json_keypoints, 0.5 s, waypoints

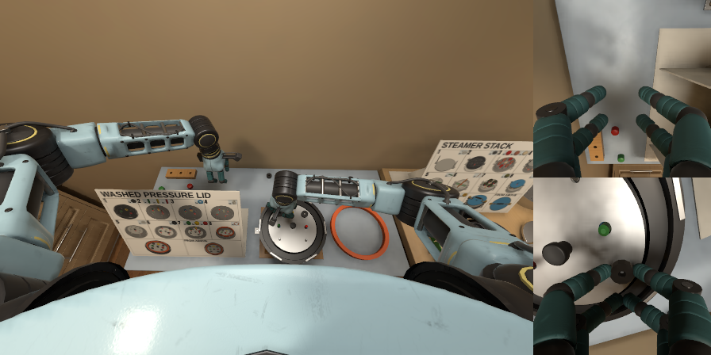R 348 -56 91, 8 -3 -100, 44 90 1, 20, tips 18 -18 131, 19 19 131, -19 8 127, -19 -7 127. L 459 170 156, 0 0 -100, -100 3 0, 34, tips 18 25 131, 19 -25 131, -19 -25 131, -19 25 131. Base. Head 0 60. Camera 120 0 730, 49 0 -87, 0 -100 0
{"right": {"points": [338.5, -53.1, 210.5, 339.2, -74.6, 90.7, 356.8, -38.3, 91.1], "thumb": [18.2, -18.0, 130.7], "index": [18.6, 18.6, 130.7], "middle": [-18.6, 8.1, 127.4], "ring": [-18.6, -6.6, 127.4]}, "left": {"points": [459.4, 170.1, 276.3, 432.4, 171.3, 156.3, 486.5, 169.7, 156.3], "thumb": [18.3, 25.3, 130.9], "index": [18.6, -25.0, 131.2], "middle": [-18.6, -24.5, 130.8], "ring": [-18.6, 24.7, 130.9]}, "base": [0.0, 0.0, 0.000], "head": [-0.001, 1.052]}

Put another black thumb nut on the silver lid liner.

{"right": {"points": [342.2, -47.8, 214.4, 358.9, -68.4, 94.6, 343.5, -19.2, 95.1], "thumb": [18.5, -23.7, 130.9], "index": [18.6, 24.2, 130.8], "middle": [-18.6, 13.1, 127.5], "ring": [-18.6, -12.6, 128.6]}, "left": {"points": [459.8, 170.4, 276.1, 432.9, 171.6, 156.1, 486.8, 170.0, 156.1], "thumb": [18.3, 26.0, 131.0], "index": [18.6, -24.9, 131.3], "middle": [-18.6, -24.2, 131.2], "ring": [-18.6, 24.5, 131.0]}, "base": [0.2, -0.5, 0.000]}
